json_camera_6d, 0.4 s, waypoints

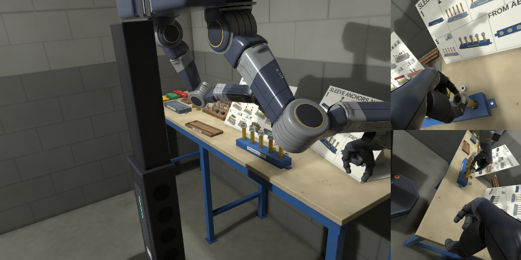R 475 128 827, 8 93 35, -35 -30 89, 23, tips 16 20 124, 15 73 125, 7 43 74, -10 41 66, -21 39 60. L 355 33 1159, 7 93 36, -72 30 -62, 10, tips 15 -29 125, 15 -65 126, 6 -44 74, -10 -40 66, -21 -39 60. Base. Camera 595, -8 -93 -35
{"right": {"position": [0.475, 0.128, 0.827], "rotation": [-0.932, 0.199, -0.303, -0.353, -0.302, 0.886], "gripper": 0.023, "thumb": [0.016, 0.020, 0.124], "index": [0.015, 0.073, 0.125], "middle": [0.007, 0.043, 0.074], "ring": [-0.010, 0.041, 0.066], "little": [-0.021, 0.039, 0.060]}, "left": {"position": [0.355, 0.033, 1.159], "rotation": [0.685, 0.213, -0.697, -0.725, 0.297, -0.621], "gripper": 0.010, "thumb": [0.015, -0.029, 0.125], "index": [0.015, -0.065, 0.126], "middle": [0.006, -0.044, 0.074], "ring": [-0.010, -0.040, 0.066], "little": [-0.021, -0.039, 0.060]}, "base": [0.000, 0.000, 0.000]}

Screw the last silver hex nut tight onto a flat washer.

{"right": {"position": [0.475, 0.128, 0.827], "rotation": [-0.932, 0.200, -0.303, -0.352, -0.300, 0.886], "gripper": 0.023, "thumb": [0.016, 0.020, 0.124], "index": [0.015, 0.073, 0.125], "middle": [0.007, 0.043, 0.074], "ring": [-0.010, 0.041, 0.066], "little": [-0.021, 0.039, 0.060]}, "left": {"position": [0.354, 0.033, 1.159], "rotation": [0.666, 0.222, -0.712, -0.743, 0.291, -0.603], "gripper": 0.000, "thumb": [0.016, -0.041, 0.121], "index": [0.017, -0.053, 0.122], "middle": [0.006, -0.044, 0.071], "ring": [-0.010, -0.040, 0.063], "little": [-0.020, -0.039, 0.056]}, "base": [0.000, 0.000, 0.000]}
